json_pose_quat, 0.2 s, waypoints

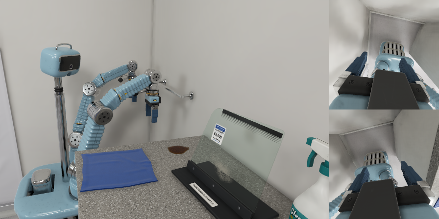R 425 -209 961, 0 0 -100, -1 -100 0, 94. L 424 203 960, 0 0 -100, 0 -100 0, 94. Camera 31 -1350 1382, 36 88 -30, 93 -37 4
{"right": {"position": [0.425, -0.209, 0.961], "rotation": [0.001, -1.000, 0.007, 0.000], "gripper": 0.094}, "left": {"position": [0.424, 0.203, 0.960], "rotation": [0.000, 1.000, 0.000, -0.001], "gripper": 0.094}}

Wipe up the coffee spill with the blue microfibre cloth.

{"right": {"position": [0.420, -0.253, 0.959], "rotation": [0.008, -0.998, 0.059, -0.012]}, "left": {"position": [0.424, 0.203, 0.961], "rotation": [0.000, 1.000, 0.000, 0.000]}}
